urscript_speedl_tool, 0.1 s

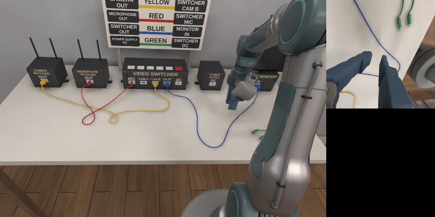R 320 539 613, -2 98 -20, -3 -20 -98, 24. Base. Camera 637, 4 68 73, 100 -5 0

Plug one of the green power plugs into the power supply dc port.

speedl(in_tool([0.093, 0.047, 0.022, -0.05, 0.15, -0.58]), a=5)
rq_move(188)
set_base([0.000, 0.000, 0.00])
